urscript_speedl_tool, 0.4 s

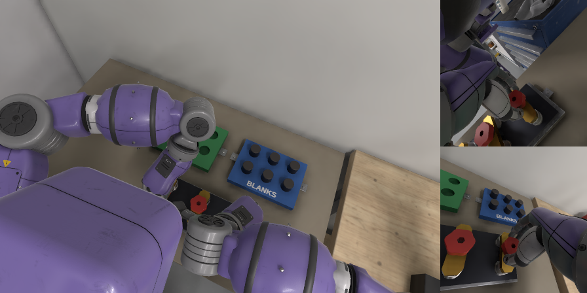R 76 610 144, 0 100 0, 76 0 65, 36, tips 15 21 125, 24 72 126, 6 72 126, -10 40 66. L -96 612 221, 0 100 -1, 66 1 75, 36, tips 14 -20 125, 24 -71 126, 6 -71 126, -10 -40 66. Camera 709, 6 87 48, 100 -7 0

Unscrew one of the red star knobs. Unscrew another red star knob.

speedl(in_tool([0.000, -0.001, 0.000, 0.01, -0.01, -2.08]), a=5) # right
rq_move(206) # right
set_thumb([0.007, 0.054, -0.021]) # right
set_index([-0.004, -0.019, -0.008]) # right
set_middle([-0.001, -0.013, -0.010]) # right
set_ring([0.000, -0.001, -0.007]) # right
speedl(in_tool([0.000, 0.000, -0.001, -0.01, 0.01, -2.08]), a=5) # left
rq_move(207) # left
set_thumb([0.007, -0.050, -0.020]) # left
set_index([-0.004, 0.022, -0.010]) # left
set_middle([-0.001, 0.016, -0.010]) # left
set_ring([0.000, 0.000, -0.006]) # left
